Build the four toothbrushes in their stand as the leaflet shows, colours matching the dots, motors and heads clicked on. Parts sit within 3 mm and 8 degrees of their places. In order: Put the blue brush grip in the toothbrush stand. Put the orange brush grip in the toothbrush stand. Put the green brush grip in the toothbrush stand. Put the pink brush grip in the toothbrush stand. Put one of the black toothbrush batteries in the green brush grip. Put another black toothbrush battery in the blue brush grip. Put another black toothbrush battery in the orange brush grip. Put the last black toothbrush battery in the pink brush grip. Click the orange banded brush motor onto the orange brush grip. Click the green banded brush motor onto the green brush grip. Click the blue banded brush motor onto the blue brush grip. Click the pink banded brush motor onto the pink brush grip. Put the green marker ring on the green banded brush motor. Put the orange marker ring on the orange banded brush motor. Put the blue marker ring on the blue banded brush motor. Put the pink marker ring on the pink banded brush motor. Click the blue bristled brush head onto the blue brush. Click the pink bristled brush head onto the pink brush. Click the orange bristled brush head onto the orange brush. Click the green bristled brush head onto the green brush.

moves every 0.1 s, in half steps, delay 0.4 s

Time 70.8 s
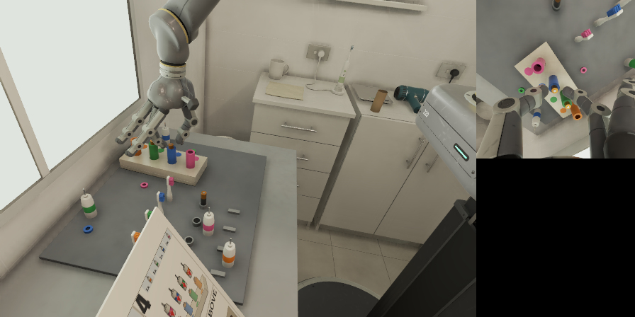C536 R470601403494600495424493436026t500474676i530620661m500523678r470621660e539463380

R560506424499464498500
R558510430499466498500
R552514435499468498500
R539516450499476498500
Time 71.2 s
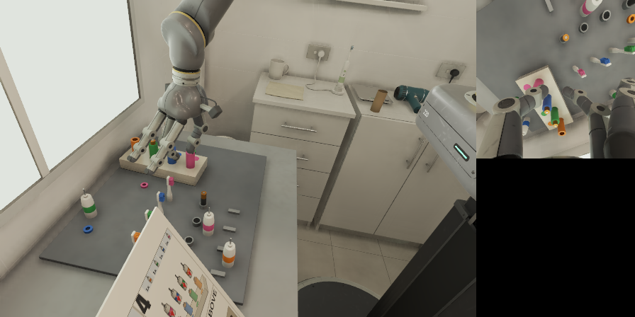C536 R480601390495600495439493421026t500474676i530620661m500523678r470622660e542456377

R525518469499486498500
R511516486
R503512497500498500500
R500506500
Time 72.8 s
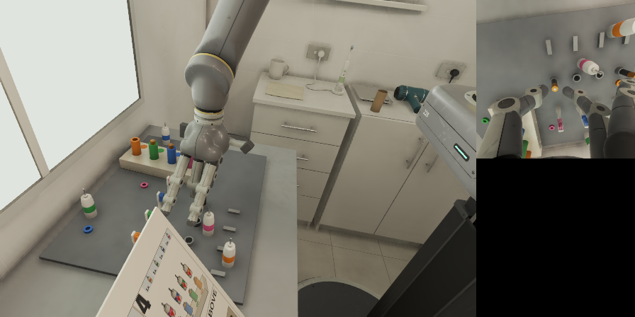C536 R494614372498600494465493406026t500474676i530620661m500523678r470622660e541456373

hold
hold
Rt500505500m500494500r500503497
hold
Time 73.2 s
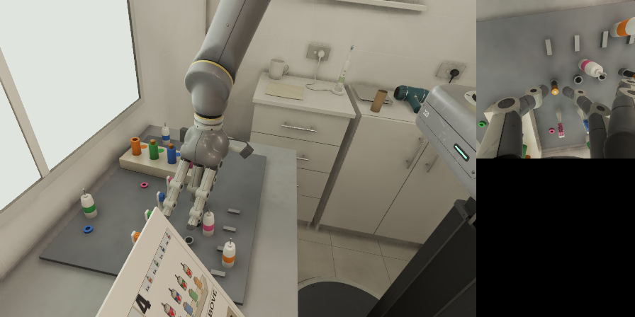C536 R494616372498600494465493406026t500474676i530620661m500523678r470622660e539458373

Rt500505500m500494500
Rt500505500m500494500
Rt500505500m500494500
Rt500505500m500494500
Rt500501499m500497498
Rt500504498i500503497m500491496r500502498
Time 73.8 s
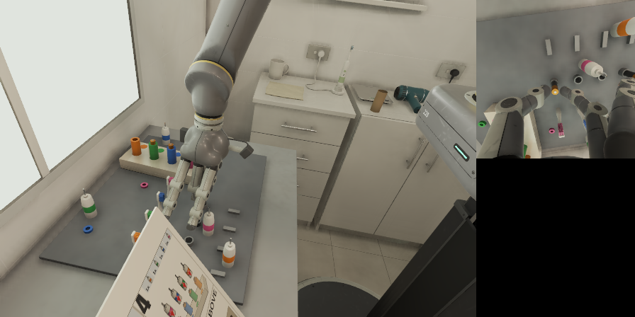C536 R494616372497600494465493406015t500479676i530620661m500518679r470621660e539458373

Rt500508496i500499501m500486493r500497502
Rt500510496i500495504m500485493r500494505
R500490500i500493505r500493506
R500472500i500493505r500495504
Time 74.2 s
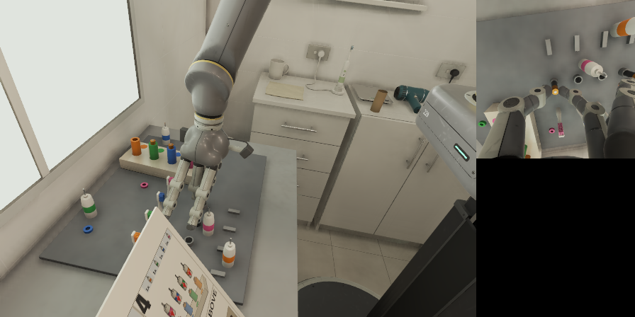C536 R494616372497600494465493406010t500481676i530619662m500515678r470621660e539458373

R499456503i500493505m500486495r500495503
R494446505i500492505
R477444517499496498500e522472501
R454446534499490498500e514488511
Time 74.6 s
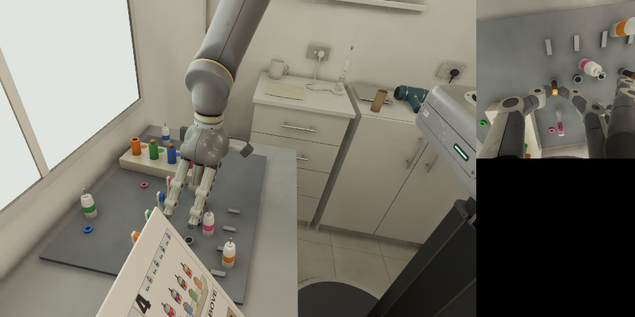C536 R494613372497600494465493406008t500482675i530612667m500514678r470612667e540456373

R435454549500488500500i500496502m500486494r500504498e503506521
R425464558500486500500i500496502e494520525
R422472560500486500500e486534526
R420476560498486501500i500496502e481542526
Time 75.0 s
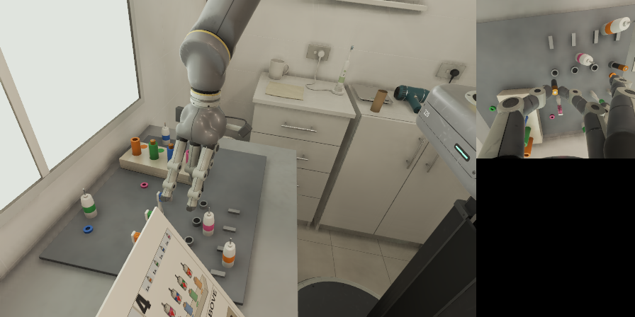C536 R490603375498600494467493406008t500482675i530605672m500514678r470604673e544451373

R418478561500484500500e476550524
R419482563500484500500i500497501r500499500e473556523
R418486561501486502500e470564520
R420488560501486502500i500497501r500498501
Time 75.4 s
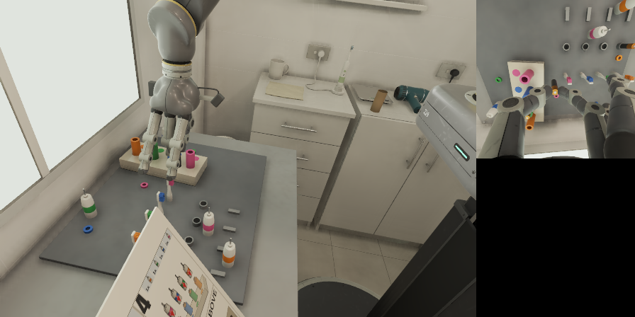C536 R474595387499600493478493403008t500482675i530601674m500514678r470607671e544454378

R424488556501486502500i500497501r500495503
R433490550501488502500
R442494542501490502500
R460502529
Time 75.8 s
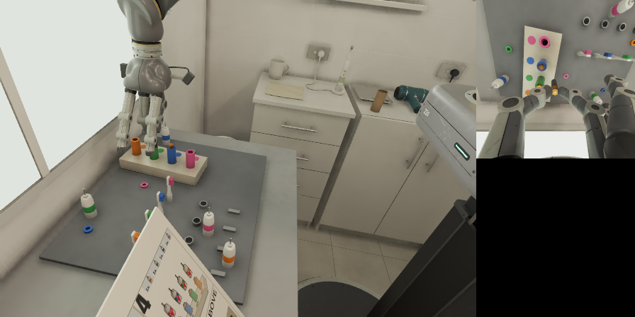C536 R454591403500600493491493401008t500482675i530597675m500514678r470606671e536472384

R477508517503498501500
R488510508
R496510502501498502500
hold
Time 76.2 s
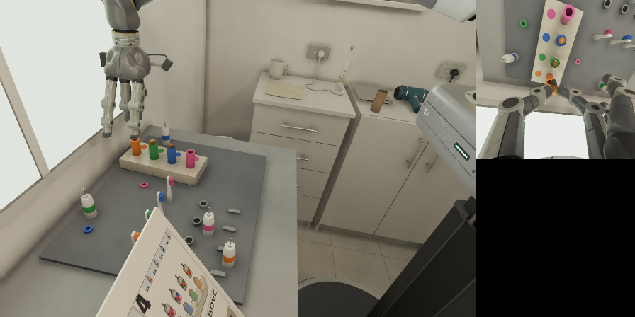C536 R443589411500600492498492400008t500482675i530595676m500514678r470602674e531486385

R500500500501500502500
hold
hold
hold
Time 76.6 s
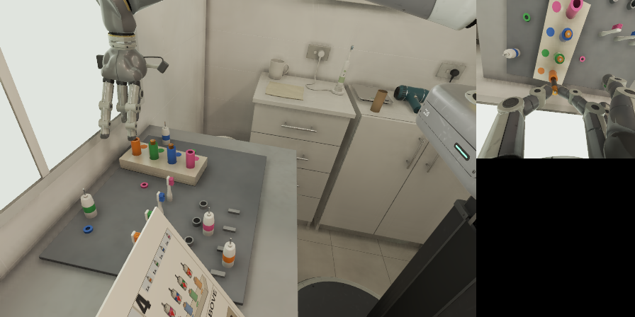C536 R441592413500600493500493400008t500482675i530595676m500514678r470602674e529493385

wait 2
R500504500
R501510502
R501514502
R500514500
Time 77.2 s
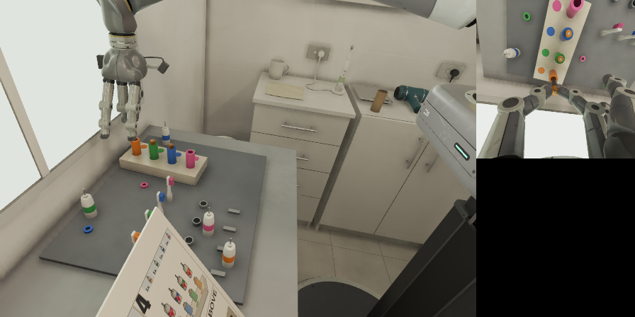C536 R441592413500600493499493400008t500482675i530595676m500514678r470602674e529493385

R500512500
R500510500
R500508500
R500506500
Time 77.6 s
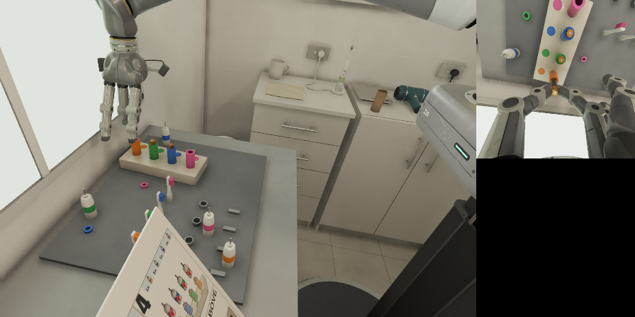C536 R441594413500600493499493400008t500482675i530595676m500514678r470602674e529494385

hold
R500502500
hold
hold
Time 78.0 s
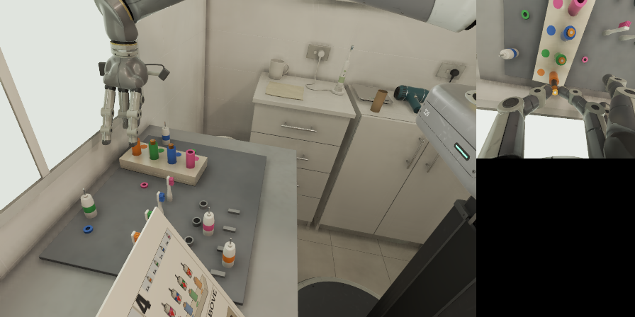C536 R441596413500600493499493400008t500482675i530595676m500514678r470602674e529496385

hold
R502510499
R500520500
R500526500
R500524500
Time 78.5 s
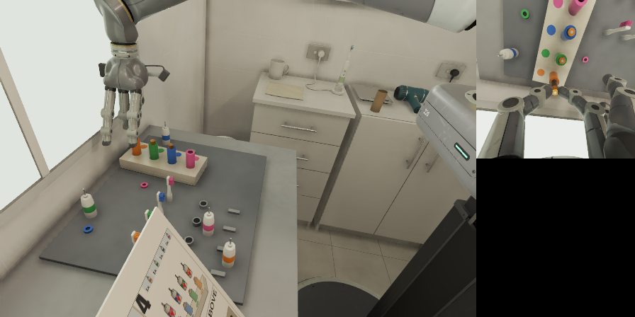C536 R441597413500600493499493400008t500482675i530595676m500514678r470602674e529496385

R500520500
R500518500
R500514500
R500506500
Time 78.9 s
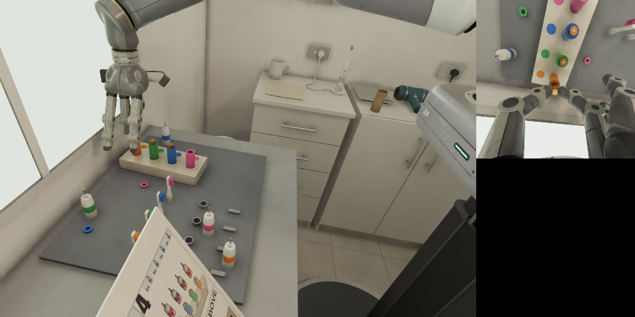C536 R441601413500600493499493400008t500482675i530595676m500514678r470602674e528499385

hold
R500500500
hold
hold
